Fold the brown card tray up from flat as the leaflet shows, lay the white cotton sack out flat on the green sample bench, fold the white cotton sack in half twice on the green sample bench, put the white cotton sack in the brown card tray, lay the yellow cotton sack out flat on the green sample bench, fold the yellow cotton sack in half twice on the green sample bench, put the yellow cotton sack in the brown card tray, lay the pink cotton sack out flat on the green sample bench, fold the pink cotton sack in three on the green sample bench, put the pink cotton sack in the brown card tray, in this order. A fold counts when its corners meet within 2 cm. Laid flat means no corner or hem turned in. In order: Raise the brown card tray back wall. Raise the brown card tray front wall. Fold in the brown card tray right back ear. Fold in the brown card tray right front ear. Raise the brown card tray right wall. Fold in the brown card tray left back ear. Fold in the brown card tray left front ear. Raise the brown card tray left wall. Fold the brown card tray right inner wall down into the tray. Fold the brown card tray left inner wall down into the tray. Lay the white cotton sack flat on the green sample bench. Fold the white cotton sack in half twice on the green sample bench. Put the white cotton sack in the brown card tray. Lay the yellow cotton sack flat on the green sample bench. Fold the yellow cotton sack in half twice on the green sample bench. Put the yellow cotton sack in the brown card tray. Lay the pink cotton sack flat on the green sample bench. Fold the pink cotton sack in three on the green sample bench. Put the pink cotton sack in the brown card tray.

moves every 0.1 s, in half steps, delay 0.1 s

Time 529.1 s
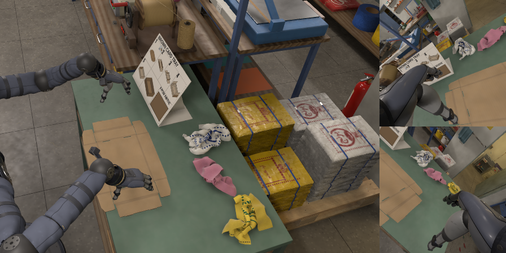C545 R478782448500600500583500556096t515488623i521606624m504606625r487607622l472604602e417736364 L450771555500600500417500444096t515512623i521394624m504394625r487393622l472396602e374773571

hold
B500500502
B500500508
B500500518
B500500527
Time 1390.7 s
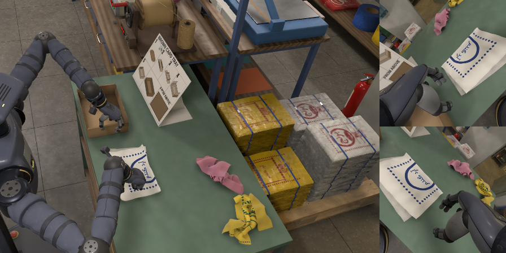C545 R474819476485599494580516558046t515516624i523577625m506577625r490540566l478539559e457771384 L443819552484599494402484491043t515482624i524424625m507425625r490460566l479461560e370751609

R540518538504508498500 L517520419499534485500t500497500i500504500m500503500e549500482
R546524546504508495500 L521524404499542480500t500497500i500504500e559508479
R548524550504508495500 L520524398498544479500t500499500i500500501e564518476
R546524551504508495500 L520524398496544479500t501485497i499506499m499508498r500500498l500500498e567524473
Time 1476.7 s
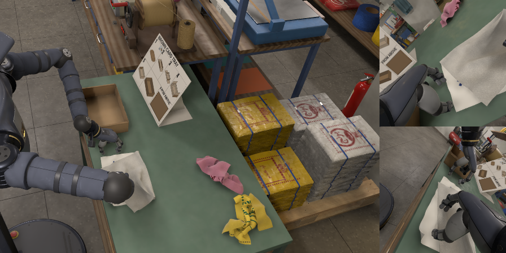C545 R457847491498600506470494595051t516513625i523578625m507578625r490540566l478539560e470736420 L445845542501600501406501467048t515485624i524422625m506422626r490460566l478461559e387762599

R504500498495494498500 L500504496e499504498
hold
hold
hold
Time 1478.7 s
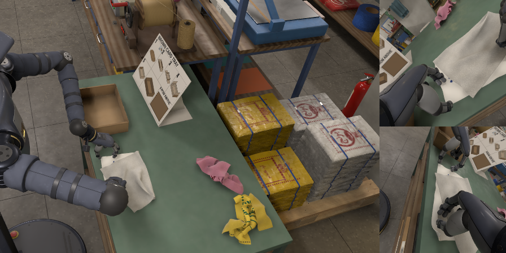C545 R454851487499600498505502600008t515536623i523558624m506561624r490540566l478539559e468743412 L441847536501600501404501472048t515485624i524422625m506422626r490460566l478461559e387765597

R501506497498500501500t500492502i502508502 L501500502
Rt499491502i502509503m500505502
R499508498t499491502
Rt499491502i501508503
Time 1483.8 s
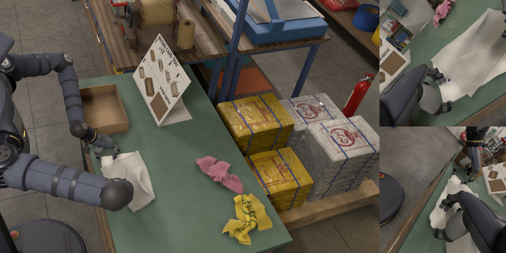C545 R457849482500600500463500593050t515514625i524579625m506579625r490540566l478539559e469738412 L441850536501600501404501472048t515485624i524422625m506422626r490460566l478461559e387767596

R500510500 L500510500
L498506501
hold
Lm500499500
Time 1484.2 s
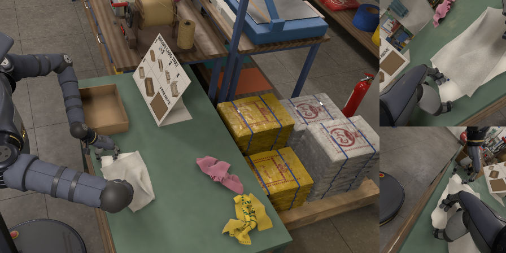C545 R457851482500600500463500593050t515514625i524579625m506579625r490540566l478539559e468740413 L441851536501600501404501472048t515485624i524422625m506422625r490460566l478461559e387768596

Rm500501500 Li500499500
R500502500
R498502501
R496502500 L498506501
R496502500
R496502502 Lm500499501
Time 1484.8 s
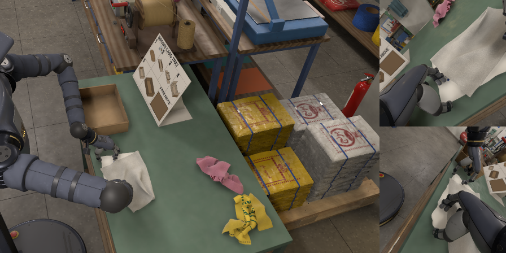C545 R456851482500600500463500593050t515514625i524579625m506579625r490540566l478539559e468740412 L441851536501600501404501472048t515485624i524422625m506422625r490460566l478461559e387768596

Ri500501501 Lt499500501
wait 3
R500504500
R500506500 Lt500501499
R500508500i501502499 L498508501
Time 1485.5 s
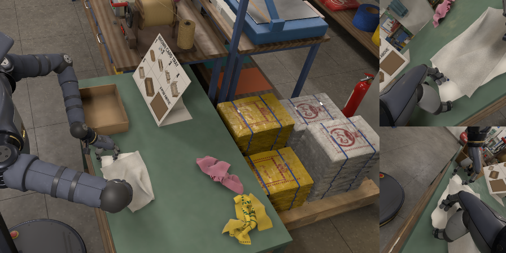C545 R456851482500600500463500593050t515514625i523579626m506580625r490540566l478539559e468740413 L441851536501600501404501472048t515484625i524421625m506422625r490460566l478461559e387768596

hold
hold
hold
hold
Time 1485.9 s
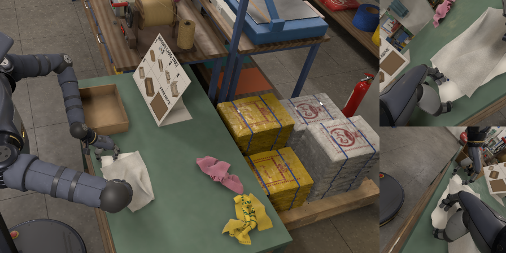C545 R456851483500600500463500593051t515514625i524580625m506580625r490540566l478539559e468740413 L441851536501600501404502472048t515485624i524421625m506422625r490460566l478461559e387768596

Rt500505500i500496501m500496501 L498508501t500495500i500505500m500505500
hold
Ri500495500m500495500 Li500505500m500505500
Rt500505500i500494500m500495500 Li500505500m500505500
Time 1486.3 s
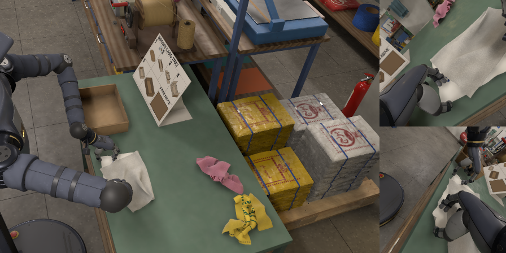C545 R456851483500600501463499593044t515518625i524578626m506576626r490540566l478539559e468740413 L441851536501600501404502472043t515484624i524425625m506426625r490460566l478461559e387768596

Rt500505500m500495500 Lt500496500i500505500m500504500
R501508497i500495500m500495500 Lt500495500i500505500m500504500
Rt500505500i500494500m500495500 Li500505500m500504500
R502510499t500506500m500495500 L499510503t500495500i500505500m500504500
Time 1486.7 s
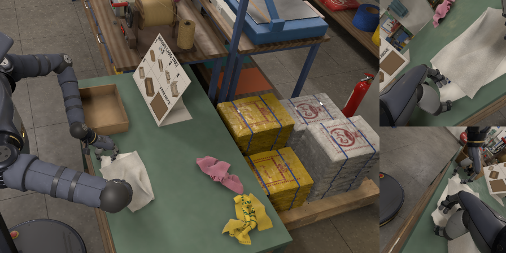C545 R456851483500600500463499593036t515521625i524572625m506571625r490540566l478539559e468740413 L441851536501600500404501472037t515482624i524431625m506431625r490460566l478461559e387768596

Rt500506499i500495500m500495500 Lt500494500i500505500m500504500
R502508499t500508499i500495500m500495500 L499508503i500505500m500504500
Ri500495500m500495500 Lt501494500i500505500m500504500
Rt500505500i500495500m500495500 Lt501493500i500505500m500504500
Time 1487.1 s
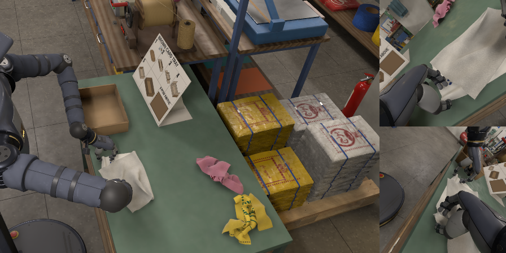C545 R456851483500600500463500593023t515527624i524566625m506565625r490540566l478539559e468740413 L441851536501600500404501472029t514480625i524436625m506436625r490460566l478461559e387768596

Rt500504500i500495500m500495500 Li500505500m500504501
Rt500504500i500495500m500494500 Lt500492500i500505500m500504501
R503510496t500504500i500495500m500494500 Lt500492499i500505500m500505500
Rt501504500i500495500m500494500 Lt500492500i500506500m500505500
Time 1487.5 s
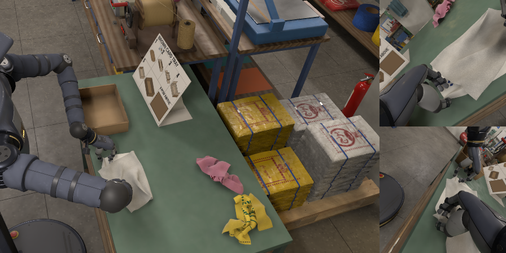C545 R456851483500600501463499593013t514532624i524560625m507559626r490540566l478539559e468741413 L441851536501600500404501472019t515476625i524442626m506442625r490460566l478461559e387768596

Rt500505500i500495500m500497500 Lt500492500i500506500m500505500
Rt500506500i500495500m500500499 Lt500494500i500506500m500505500
R502510495t500506500i499494500 Lt500492499i499507499m500505500
Rt500507500i499497500 Lt500491499i499506498m500505500
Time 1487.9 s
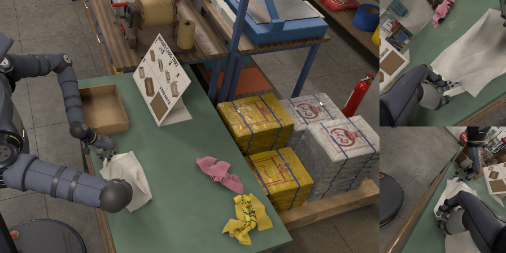C545 R456851483500600501463499593006t515536625i524555626m507557625r490540566l478539559e468741413 L441851536501600500404501472007t515470625i525448626m506448625r490460566l478461559e387768596

Rt501507499i499500499 Lt500491499m500505500
Rt500509499 Lt500494499i500501500m500502499
Lt501490497i499503499m500503498r500500499
Rt501506499i500498500 Lt501486496i498506498m499505497r500500497l501500497
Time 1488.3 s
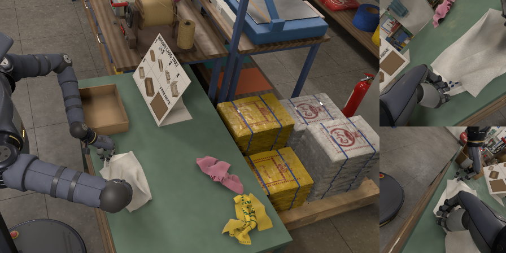C545 R456851483500600500463499593004t514539625i524556626m507559625r490540566l478539559e468740413 L441851536501600500404501472001t515467625i524451625m506451626r490460566l478461559e387768596

Rt502511496i499493498m499495498r500500499l500500499 Lt502480493i497509496m499509495
R502508499t502519492i498489496m499490496r500500497l501500497 Lt502475490i496511495m499511494r500500497
R502504499t503525488i497486494m499487494 L500504504r500500497l501500498
R501498497i497487495r500500497 L502496504l500500498
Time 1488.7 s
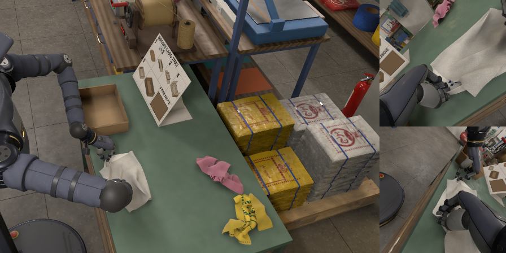C545 R456851483500600500463500593001t515541625i524555626m506558625r490540564l479539557e468740413 L441851536501600500404501472000t515463624i524452625m506456623r490460562l479461557e387768596

R502476499m499489495r500500497l501500498 L501476502r500500497l500500498
R500452500t503525489l500500498 L498452501r500500497l500500498
R498446501r500500497l500500498 L498446501l500499498
R498456501r500500497l500500498 L498456501r500499498l500499498e503474510
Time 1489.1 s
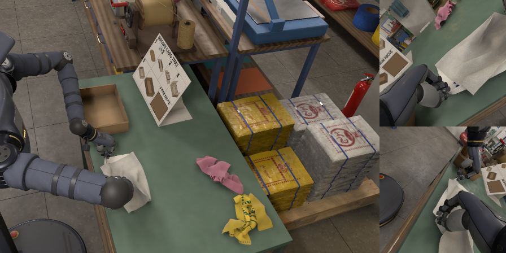C545 R456844483500600500463500593000t515541625i523555626m506557625r490540561l479539555e469735412 L441844536501600501404501472000t515461623i525451625m505458622r491460559l479461554e386765598

R500476500l500501498 L500474500l500499498
R502492499r500501498l500501498
Rr500501498 Lr499499499l500499499
R500500500l500501499
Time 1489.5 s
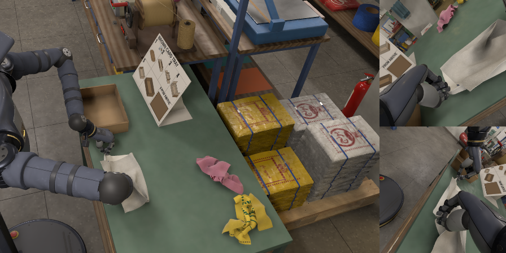C545 R456839482500600500463500593000t515541625i523555626m506557625r491541558l479540552e469729412 L441839536501600501404501472000t515461623i525451625m505458622r491460557l478459552e387762599

Rr499501499l500501499 Lr499499499
Lr500498499
Rr499501499l500501499e499506494
Rr500501499e498510487
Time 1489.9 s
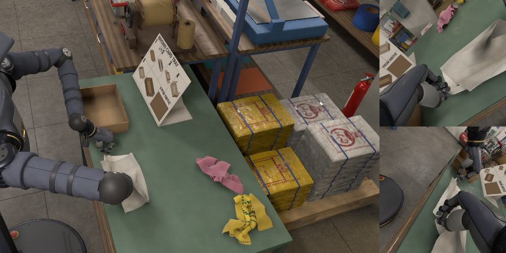C545 R456839483500600500463500593000t515541625i523555626m506557625r490541557l478541551e469729412 L441839537501600501404501472000t515461623i525451625m505458622r490458556l478459551e387762599

Rr500502499e497516486
Re497518481
Re496518479
Re494522476 Le499502498
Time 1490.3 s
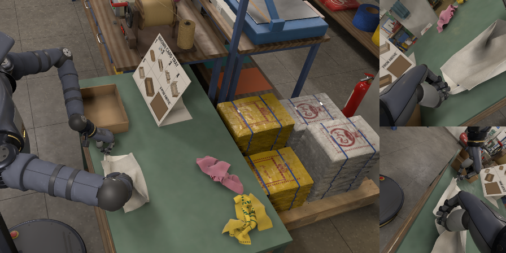C545 R456839483500600500463500593000t515541625i523555626m506557625r490543556l478542551e468732409 L441839536501600501404501472000t515461623i525451625m505458622r490457556l478459551e387762599

Re493528477
Re490532471
Re488534468
Re486536469
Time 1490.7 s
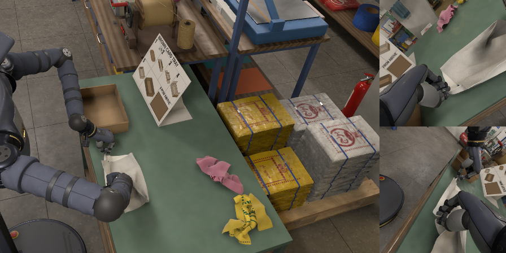C545 R456839483500600500463500593000t515541625i523555626m506557625r490543556l478542551e466737403 L441839536501600501404501472000t515460623i525451625m505458622r490457556l478459551e387762599

Re485538470
R498500501e482542469
Re478550471
Re477550472
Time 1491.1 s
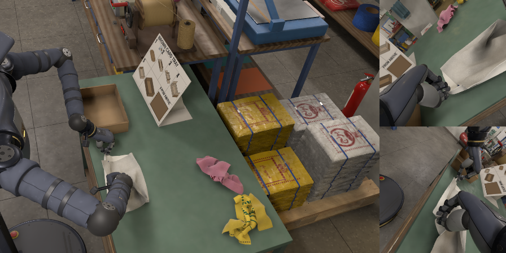C545 R456839483500600500463500593000t515541625i523555626m506557625r490543556l478542551e463746397 L441839537501600501404501472000t515460623i525451625m505458622r490457556l478459551e387762599

Re477548476
Re476546479
R500500500e473550482
Re472548485
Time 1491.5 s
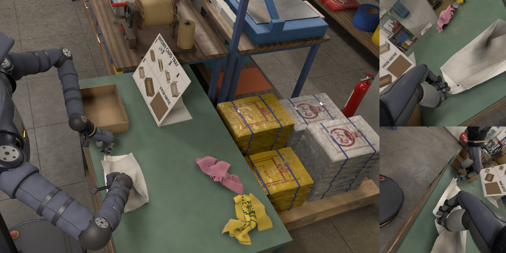C545 R456839483500600500463500593000t515541625i523555626m506557625r490543556l478542551e458756391 L441839536501600501404501472000t515460623i525451625m505458622r490457556l478459551e387762599

Re471548488
Re472546489
Re470548493
Re469548496
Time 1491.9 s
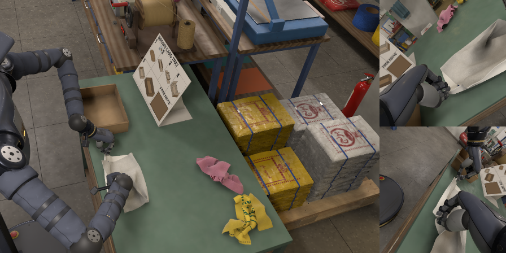C545 R456839483500600500463500593000t515541625i523555626m506557625r490543556l478542551e451767388 L441840536501600501404501472000t515460623i525451625m505458622r490457556l478459551e387762599

Re466550499
Re465550502
Re464550505
Re462552508
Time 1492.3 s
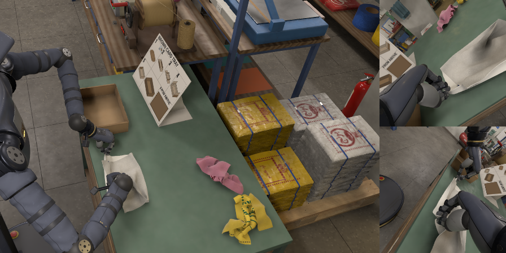C545 R456839483500600500463500593000t515541625i523555626m506557625r490543556l478542551e444777387 L441839536501600501404501472000t515460623i525451625m505458622r490457556l478459551e387762599

Re463546510 L500498500
R500498500499510498500 L501496502
R503496501501522497500 L503494501
R505492502501534497500 L505492502
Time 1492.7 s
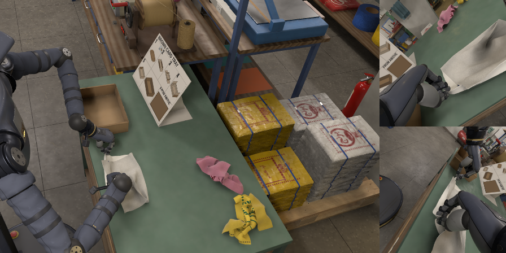C545 R456839483500600500468500595000t515541625i523555626m506557625r490543556l478542551e437786389 L441839537501600501404501472000t515460623i525451625m505458622r490457556l478459551e387762599

R506490504503542496500 L507490501
R506490504504546495500 L506488504
R505490504503546496500e465520489 L506488504
R505490504502546495500e452538502 L506488504
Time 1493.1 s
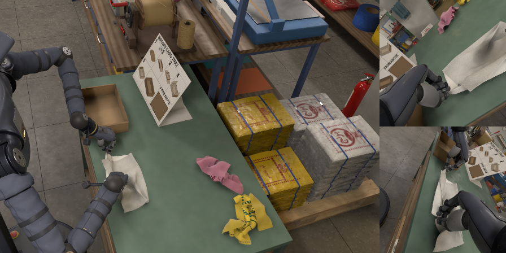C545 R458837483503600502499498600000t514541625i523555626m506557625r490543556l478542551e432787385 L443837537501600501404501472000t515460623i525451625m505458622r490457556l478459551e387761599

R505490504502544495500e439550513 L506490504
R505492504503536496500e438552520 L505492502
R504496503501526497500e444546526 L504494503
L501496502
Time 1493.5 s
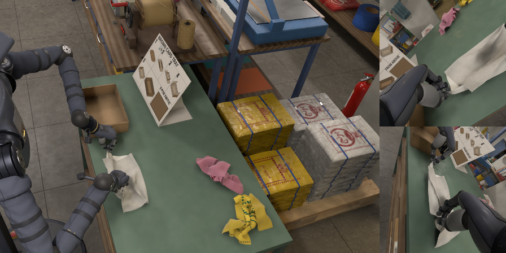C545 R459835484506600502526497596000t513541625i523555626m506557625r490543556l478542551e421796387 L444835538501600501404501472000t515460623i525451625m505458622r490457556l478459551e387759600

R502500499499504498500
hold
hold
L500500500
hold
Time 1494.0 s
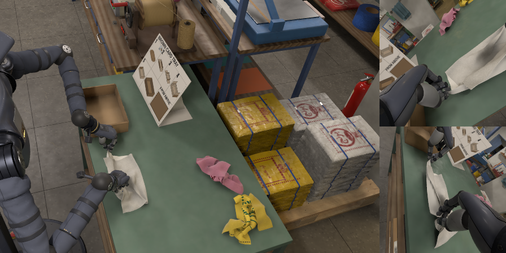C545 R459835484507600502532496595000t513541625i523555626m506557625r490543556l478542551e417799389 L444834538501600501404501472000t515460623i525450625m505458622r490457556l478459551e387759600

hold
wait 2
R505482502499492503500e502506513 L503484501
R512462505499484503500e511510526 L504466503
R517442511497474504500e530506536 L505446506500502500500e502462513
